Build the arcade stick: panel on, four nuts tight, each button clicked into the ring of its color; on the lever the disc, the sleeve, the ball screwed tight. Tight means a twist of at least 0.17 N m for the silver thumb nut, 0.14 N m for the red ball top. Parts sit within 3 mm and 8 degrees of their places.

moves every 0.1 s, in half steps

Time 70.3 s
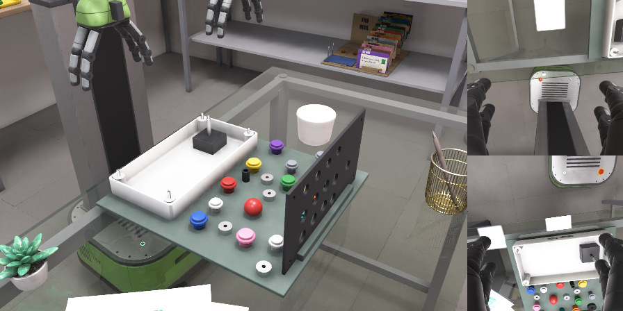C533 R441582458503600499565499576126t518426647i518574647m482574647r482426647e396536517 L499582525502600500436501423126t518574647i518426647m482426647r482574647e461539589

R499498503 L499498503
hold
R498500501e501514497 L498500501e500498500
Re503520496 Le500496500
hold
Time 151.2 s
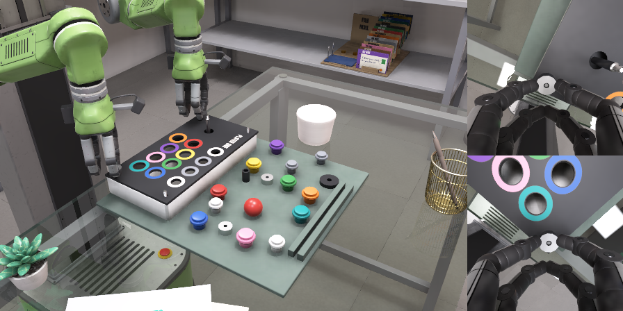C533 R437620427498600498518499402016t518489646i518521646m482506645r482497646e367573456 L474620484502600500484500401017t519518646i518485646m482495645r482504646e427572543

Li501537478
R499502498501504502500 Li501537478
R499500503501522502500e500502500 Li501537478
R498500505500544500500e499508498 Li501537478
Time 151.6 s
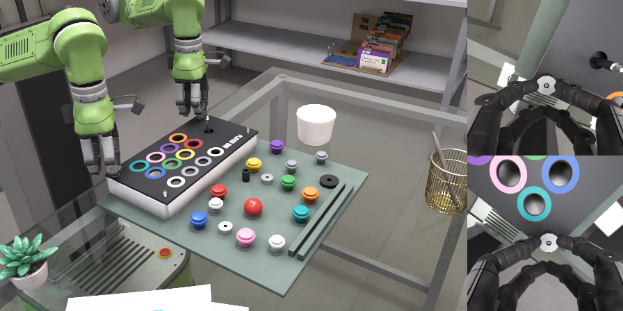C533 R437620427498600499510499401016t518489646i518521646m482506645r482497646e367573456 L474620484502600500484500401017t519518646i518485646m482495645r482504646e427572543

R501500506498554501500e499510498 Li501537478e500500500
R501500506498552501500 Li502537478
R499500503500532500500 Li502537478
Li502537478
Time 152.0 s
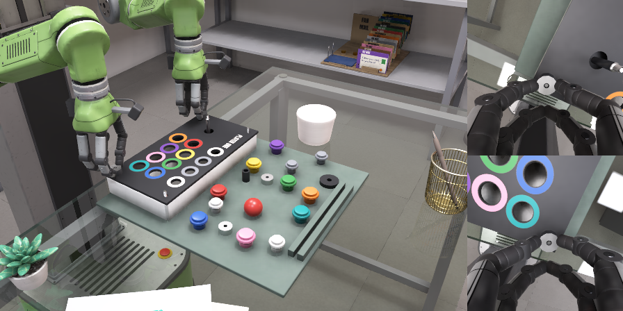C533 R437620429498600499477499403016t518489646i518521646m482506645r482497646e366574455 L474620484502600500484500401017t519518646i518485646m482495645r482504646e427572543

Li502537478
Li502537478
Rt501520490i500471488m500473484r500528482 Lt499479491i501529485m500527483r500472482
Rt500507497i500490497m500490496r500510495 Lt500493497i501511496m500510495r500489495
Rt500499500i500501500m500501500r500499500 Lt500501500i500500501m500500501r500501500
Rt500499500 Lt500501500i500499500m500499500
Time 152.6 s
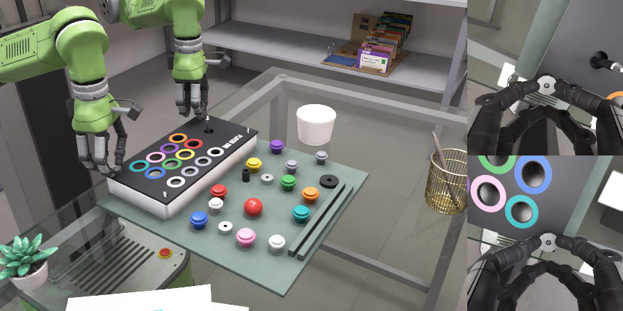C533 R437620428498600499476499403017t517487646i518521646m482507646r482496646e366574455 L474620483502600500484500401017t519518646i518485646m482494646r482506646e427572543

Rt500497500i500504500m500503500r500497500 Lt500504500i500496500m500497500r500503500
Rt501495500i500506500m500508500r500492500 Lt499505500i500494500m500491500r500508500
Rt501491500i500509500m500514500r500483500 Lt499507500i500493500m500485500r500516500
Ri500507501m500513501 Lt499505501m500486501
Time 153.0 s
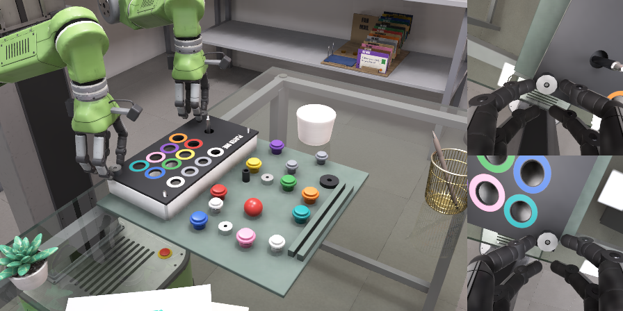C533 R437620428498600499476499403033t518480646i518528646m482517646r482485646e366574455 L474620483502600500483500401030t519525646i518480646m482484646r482516646e427572543

Ri500503501 Lt500502501
Ri500499500r500495500 Lt500499501r500505500
Ri500497500m500502500 L500498500t500498500m500498500
R500492500i500496500 L500492500t500497500
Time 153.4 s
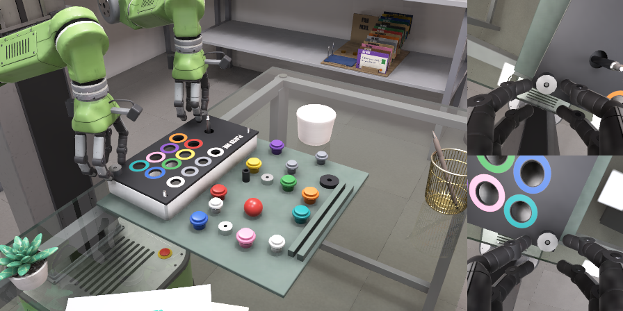C533 R437620428498600499476499403036t518477646i518529646m482523646r482477646e366574455 L474620483502600500483500401032t519525647i518477646m482477646r482523647e427572543

R500482500i500498500 L500480500t500498500
R507476496500502500500i500495500e515496494 L503462496500494500500e510498488
R518474488500504500500t500502499i500496499m500496499r500504499e531500490 L508450489500482500500t500499500i500501500m500501500r500499500e519502476
R541480476500506500500t500508498i500489497m500488497r500511497e551500482 L521448471500458500500t500496499i500504499m500505499r500495499e534500457
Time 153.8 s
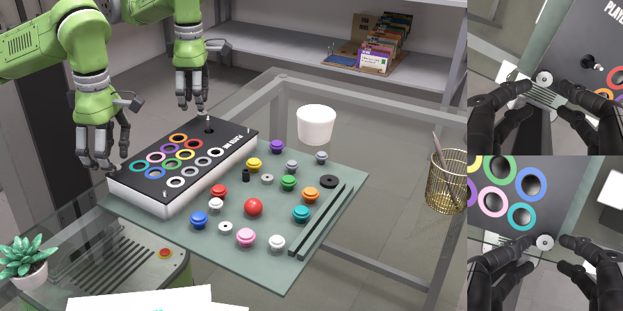C533 R440615426498600499474499403030t518478646i518524646m482521646r482479646e369573454 L476611482502600500494500400030t519523647i518477646m482477646r482523646e429571541

R564490466500510500500t500503500i500497500m500497500r500503500e570496474 L532454454501436502500t500498500i500501500m500502500r500498500e545494444
R578496456500512500500t500499501i500500501m500502501r500498501e582498467 L541470444501422502500t500497499i500503499m500503499r500496499e529492464
R586498449500512500500t500501500i500496500m500497500r500503500e589498464 L546486442500414500500t500494498i500508498m500508498r500492498
R589504450499512498500t500500501i500500501m500500501r500500501 L546498442500412500500t500501500i500499500m500499500r500501500
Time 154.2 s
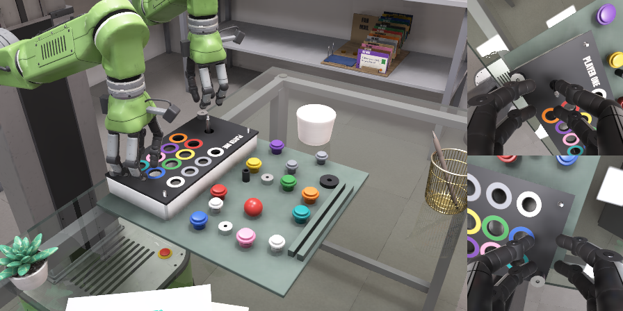C533 R458614417496600500466499406022t518481646i518519646m482517646r482483646e387572447 L486606469501600501552501415019t519517645i518482645m482483645r482517645e439569528

R591506449499514498500t500502500i500497500m500497500r500503500 L546502442500412500500t500497499i500504499m500505499r500495499
R590506448499514498500t500510497i500486495m500487495r500513495 L545506444500412500500t500501502i500498502m500498502r500502502
R588506449498514496500t500504500i500496500m500498500r500502500e547494477 L545510444499412498500t500498500i500502500m500503500r500497500e543506445
R586506452498512496500t500501500i500498500m500498500r500502500 L545514444499412498500t500491497i500513496m500513495r500487495
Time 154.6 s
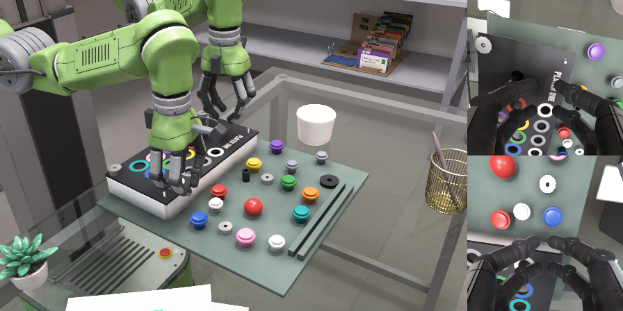C533 R477616405497600501456499410009t518487645i518512644m482511644r482489644e407569439 L496608457499600503594502466019t519517646i518482646m482484646r482516646e450571515

R581506457499512498500t500504499i500494498m500493498r500507498 L542518443499412498500t500498501i500502501m500501501r500499501e539500450
R571506462498510496500t500499501i500502501m500502501r500498501 L545522444499412498500t500499500i500502500m500502500r500498500
R558506469496508497500t500504499i500494499m500495499r500505499 L547524443498412496500t500503502i500496503m500495503r500505503
R539506479496506497500t500498502i500504503m500506503r500494503e527492488 L547524443496414497500t500499500i500501500m500501500r500499500e541510449
